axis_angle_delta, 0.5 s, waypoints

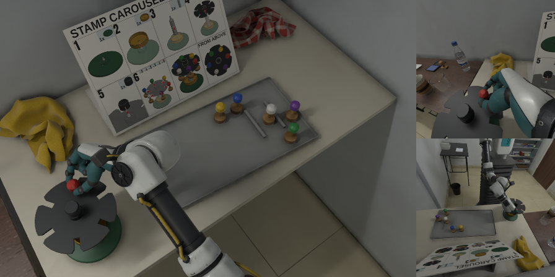R 592 -71 148, 4 71 -70, 100 -6 0, 10, tips 16 30 124, 16 64 125, 6 45 63, -10 42 56, -22 42 51. Base. Camera 166 -60 885, 39 -35 -85, -65 -76 2

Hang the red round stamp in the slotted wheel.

position: -0.2 0.1 0.0; rotation: -0.06 -0.21 -0.98 0.2; gripper: 0.0; thumb: 0.3 1.6 -0.5; index: 0.2 -1.6 -0.5; middle: 0.0 -0.1 0.0; ring: 0.0 0.1 -0.1; little: 0.1 0.0 0.0
base: 0.0 0.0 0.0
